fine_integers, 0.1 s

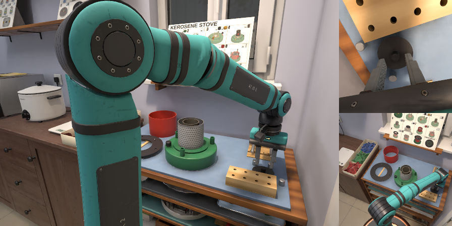R 587 -148 59, 0 0 -100, -12 99 0, 36. Camera -87 -268 449, 73 61 -31, 63 -78 -3
58701,-14751,5885,-1929,31329,22,3578

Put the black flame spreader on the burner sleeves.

58629,-14718,3873,-1929,31319,20,3578
